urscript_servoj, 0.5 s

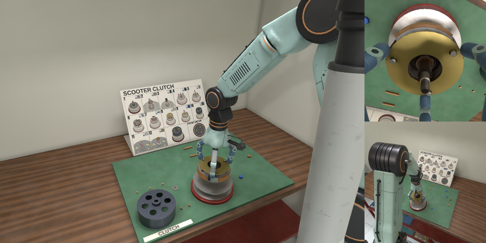R joints -12 12 122 -2 38 -69, 375 83 130, 1 1 -100, 13 99 1, 102, tips 0 -60 147, 51 29 147, -51 29 146. Torso joints 280. Base. Camera -172 471 654, 79 -38 -48, -42 -91 1
servoj([-0.2108, 0.2077, 2.1266, -0.0378, 0.6698, -1.2021])
rq_move(71)
set_thumb([0.000, -0.060, 0.147])
set_index([0.051, 0.029, 0.147])
set_middle([-0.051, 0.029, 0.146])
set_torso([0.280])
set_base([0.000, 0.000, 0.0000])

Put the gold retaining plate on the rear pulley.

servoj([-0.2108, 0.2082, 2.1268, -0.0371, 0.6687, -1.2026])
rq_move(48)
set_thumb([0.000, -0.065, 0.147])
set_index([0.056, 0.033, 0.146])
set_middle([-0.057, 0.033, 0.147])
set_base([0.000, 0.000, 0.0001])
